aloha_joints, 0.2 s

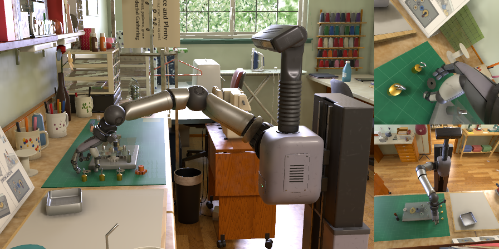R joints 124 24 45 65 -69 -47 35, 671 -137 23, 0 0 -100, 100 0 0, 43, tips 13 11 104, 20 67 105, 5 67 105, -8 34 55. Torso joints 646. Base. Camera 428 1219 496, -6 -97 -23, -100 6 0
[2.160, 0.413, 0.783, 1.138, -1.212, -0.826, 0.611, 0.53, 0.013, 0.011, 0.104, 0.020, 0.067, 0.105, 0.005, 0.067, 0.105, -0.008, 0.034, 0.055, 0.646, 0.000, 0.000, 0.000]

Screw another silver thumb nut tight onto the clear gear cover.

[2.155, 0.412, 0.776, 1.145, -1.217, -0.814, 0.620, 0.52, 0.012, 0.012, 0.104, 0.020, 0.067, 0.105, 0.005, 0.066, 0.105, -0.008, 0.034, 0.055, 0.646, 0.000, 0.000, 0.000]
